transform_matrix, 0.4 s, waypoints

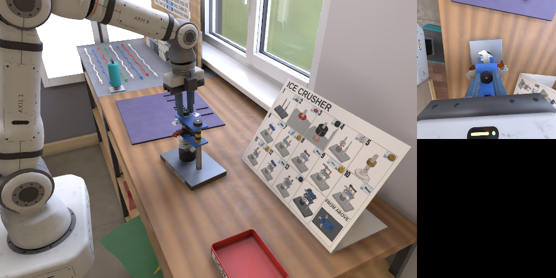R 498 129 197, 0 0 -100, 96 28 0, 25. Camera 266 -694 643, 29 79 -54, 94 -35 0
matrix: -0.277 0.961 0.001 0.498 0.961 0.277 0.004 0.129 0.004 0.002 -1.000 0.197; gripper: 0.025

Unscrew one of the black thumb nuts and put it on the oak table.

matrix: -0.920 0.393 0.007 0.498 0.393 0.920 0.001 0.129 -0.006 0.004 -1.000 0.197; gripper: 0.000
